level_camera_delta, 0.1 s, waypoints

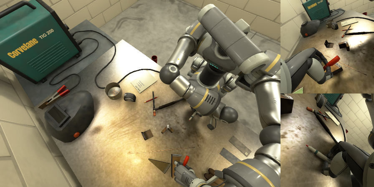R 259 748 211, 0 100 0, -65 0 76, 7, tips 14 25 90, 15 52 91, 6 37 62, -8 34 56, -17 33 50. L 127 631 -53, 20 96 22, 90 -9 -43, 0, tips 15 -29 90, 16 -47 91, 5 -38 53, -9 -36 47, -18 -35 42. Camera 745, -8 90 42, 100 9 0

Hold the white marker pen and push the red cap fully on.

R500503500500500499496t500503500i500496501m500500499l500500500 L500499500500501500501t501493497i502509495m500501501r500500500l500501501
